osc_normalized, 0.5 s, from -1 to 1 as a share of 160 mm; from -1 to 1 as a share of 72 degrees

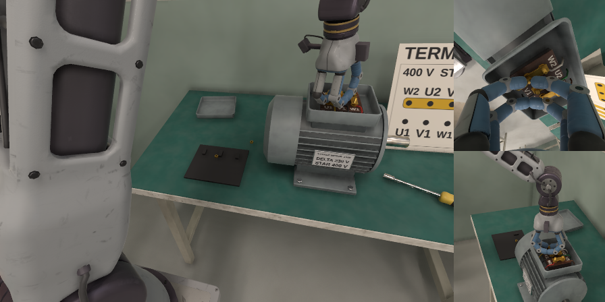R 796 -316 228, 3 -18 -98, 86 -50 12, 5, tips 19 -11 131, 18 10 131, -18 6 129, -18 -6 130. Base. Camera 275 -215 535, 70 23 -68, 25 -96 -7

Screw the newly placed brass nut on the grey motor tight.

[-0.032, 0.027, 0.000, -0.034, -0.035, -0.277, 1.00, 0.000, 0.000, 0.000, 0.000, 0.000, 0.000, 0.000, 0.000, 0.000, 0.000, 0.000, 0.000, 0.000, 0.000, 0.000]
